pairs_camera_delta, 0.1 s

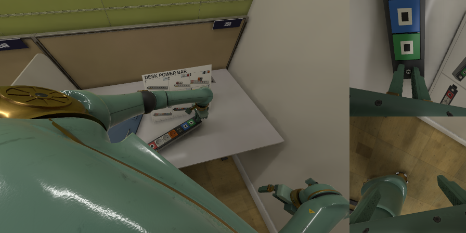R 436 361 506, 0 57 82, 80 50 -35, 110. L 142 15 740, -1 57 82, -29 -79 54, 15. Base. Head 37 56. Camera 1423, 0 -56 -83

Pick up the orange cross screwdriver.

R: position x=+0 y=+0 z=+0 | L: position x=+0 y=-1 z=+0 rotation rx=-0.1 ry=-0.1 rz=-0.2 grip=+7
